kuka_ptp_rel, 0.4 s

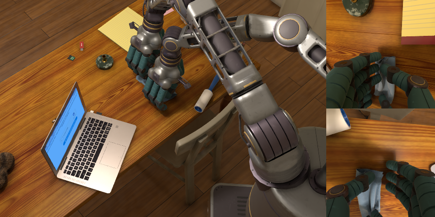R joints -35 95 35 55 -53 59 -62, 480 531 34, -10 9 -99, -74 66 13, 30, tips 0 -30 232, 37 27 235, 0 28 235, -37 27 235. L joints 25 53 -11 79 -31 48 130, 609 627 53, -22 15 -96, 71 -65 -26, 0, tips 0 13 229, 37 -10 233, 0 -15 234, -37 -9 233. Torso joints 146. Camera -635 498 1679, 54 1 -84, 6 -100 2

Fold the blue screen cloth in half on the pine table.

R: GRIP(32.2)
L: PTP_REL {A1 -4.56, A2 4.51, A3 -4.07, A4 -4.03, A5 -2.55, A6 5.93, A7 4.29}
